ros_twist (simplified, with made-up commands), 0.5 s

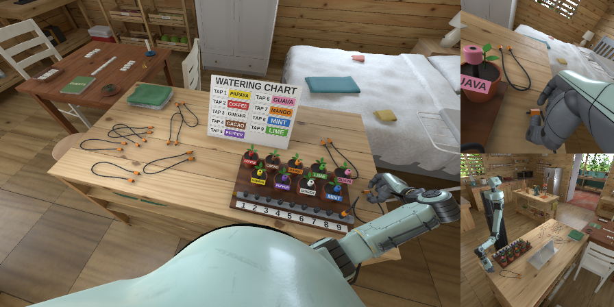R 574 -455 842, 8 21 -97, 96 -28 2, 13, tips 23 33 129, 23 79 130, 8 53 90, -13 48 80. Base. Camera 102 18 1548, 59 15 -79, 25 -97 0

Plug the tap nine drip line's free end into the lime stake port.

twist: {linear: {x: 0.007, y: -0.003, z: -0.008}, angular: {x: 0.00, y: 0.00, z: 0.38}}
gripper: {position: 0.014}
thumb: {thumb_x: 0.000, thumb_y: 0.000, thumb_z: 0.000}
index: {index_x: 0.000, index_y: 0.000, index_z: 0.000}
middle: {middle_x: 0.000, middle_y: 0.000, middle_z: 0.000}
ring: {ring_x: 0.000, ring_y: 0.000, ring_z: 0.000}
cmd_vel: {linear: {x: 0.000, y: 0.000}, angular: {z: 0.000}}
